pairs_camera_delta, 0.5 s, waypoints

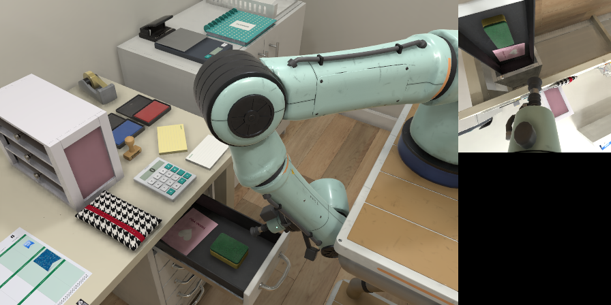R 57 186 867, -71 43 56, -36 46 -81, 40. Camera 1458, 0 -74 -68

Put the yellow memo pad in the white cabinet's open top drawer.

position x=-72 y=-146 z=+34 rotation rx=+5.2 ry=+8.6 rz=-21.5
